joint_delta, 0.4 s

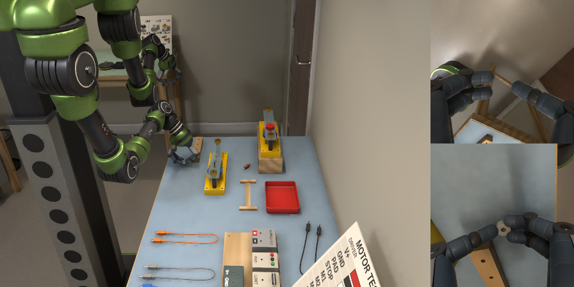R joints -80 15 84 -41 -95 -97, 237 238 16, 1 0 -100, -99 15 -1, 8, tips 0 -14 129, 12 10 131, -12 12 131. L joints 95 22 94 35 -95 127, 100 759 142, 0 0 -100, 85 53 0, 22, tips 0 20 130, 12 -19 130, -12 -19 131. Torso joints 596. Base. Camera 499 -1005 851, -9 85 -51, 100 7 -5

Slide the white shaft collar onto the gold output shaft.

R500501503500497497492t500503499i500497498m500497498 L500500500500500500501t500500500i500500500m500500500 B500500500
